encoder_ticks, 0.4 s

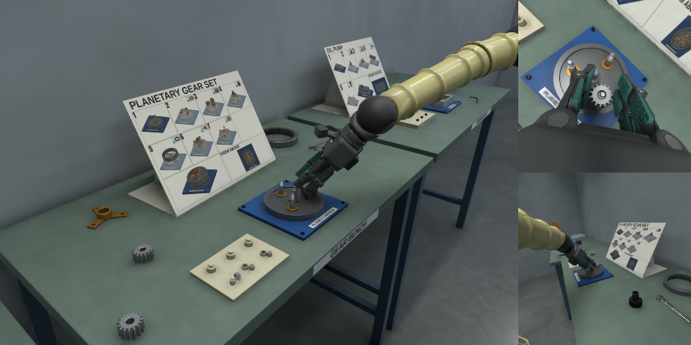R joints 120 54 58 126 66 48 58, 719 -147 72, 57 28 -77, 44 -90 0, 41. Torso joints 538. Base. Camera 292 634 530, 53 -72 -44, -81 -59 0
3410,2658,2711,3486,2798,2592,2706,41,538,0,0,2048

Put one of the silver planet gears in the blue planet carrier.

3406,2657,2709,3486,2791,2589,2710,31,538,0,0,2048
